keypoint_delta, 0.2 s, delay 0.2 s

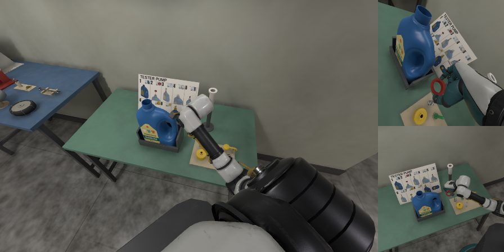R -7 556 490, -1 100 0, -34 0 94, 28, tips 14 17 124, 15 75 125, 6 45 62, -10 43 56, -22 42 51. Base. Head -36 49. Camera 804, 0 76 65, 100 0 0

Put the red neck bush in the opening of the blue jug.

R422439535498500516504500485t501513498i501488498m500500500r500499500l501499500 B500500500
